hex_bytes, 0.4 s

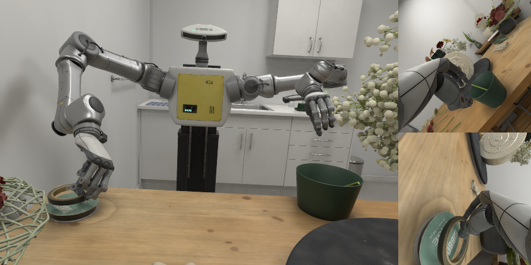R -256 296 555, -29 83 -47, 86 0 -51, 0, tips 18 40 122, 19 61 123, 7 48 68, -11 47 60. L 379 152 786, 9 84 -54, 27 50 82, 39, tips 14 -23 134, 25 -79 135, 6 -78 135, -11 -79 131. Camera 345, 1 23 97, 100 -5 0

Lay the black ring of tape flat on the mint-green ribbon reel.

8068158018008007FFFFF8008008008008008008008008008008008007FF8018008008007FF9FE800800800800800800800800800800800800
